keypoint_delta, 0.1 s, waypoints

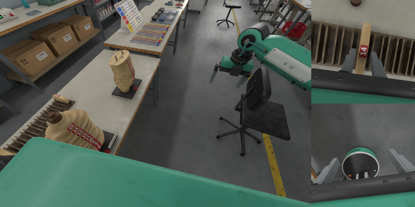R 328 397 424, 0 100 0, 95 0 -30, 110. L -793 599 177, 40 91 -13, -29 -1 -96, 33. Base. Camera 1452, 0 80 60, 100 0 0

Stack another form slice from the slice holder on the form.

R500500501501501497502500498 L510520495499502504498500504 B500500500
